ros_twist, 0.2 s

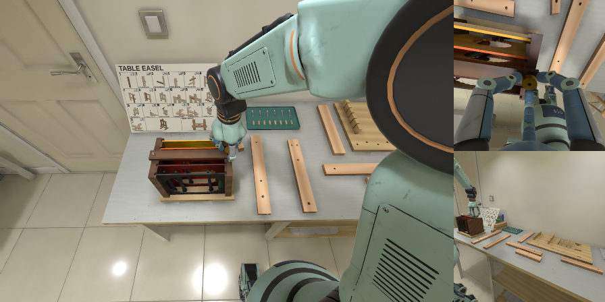R 376 223 234, 0 0 -100, -29 -96 0, 30, tips 0 -23 147, 20 11 147, -20 11 147. Base. Camera 40 213 742, 54 3 -84, 5 -100 0

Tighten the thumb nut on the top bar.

twist: {linear: {x: 0.000, y: 0.000, z: 0.000}, angular: {x: 0.00, y: 0.00, z: 1.17}}
gripper: {position: 0.030}
thumb: {thumb_x: 0.000, thumb_y: 0.000, thumb_z: 0.000}
index: {index_x: 0.000, index_y: 0.000, index_z: 0.000}
middle: {middle_x: 0.000, middle_y: 0.000, middle_z: 0.000}
cmd_vel: {linear: {x: 0.000, y: 0.000}, angular: {z: 0.00}}
